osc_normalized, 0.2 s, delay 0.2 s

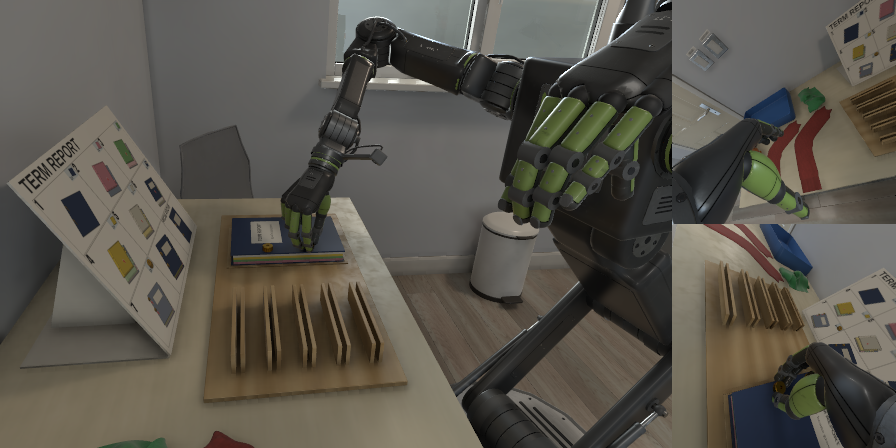R 470 -205 50, 1 0 -100, 82 58 1, 13, tips 15 31 125, 24 59 126, 6 60 126, -10 40 66, -21 39 59. L 443 298 341, 0 0 -100, -100 0 0, 96, tips 15 12 123, 21 -106 124, 4 -106 125, -13 -107 122, -28 -104 102. Base. Camera 760 540 466, -38 -82 -43, -92 39 6

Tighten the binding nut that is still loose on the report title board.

[0.002, 0.001, -0.001, 0.000, 0.002, -0.458, 1.00, -0.002, -0.006, -0.001, 0.000, 0.000, 0.000, 0.000, 0.000, 0.000, 0.000, -0.001, -0.017, 0.003, 0.003, -0.008, -0.002, -0.001, 0.001, 0.000, 0.000, 0.000, -1.00, 0.000, 0.000, 0.000, 0.000, 0.000, 0.000, 0.000, 0.000, 0.000, 0.000, 0.000, 0.000, 0.000, 0.000, 0.000, 0.000, 0.000, 0.000]
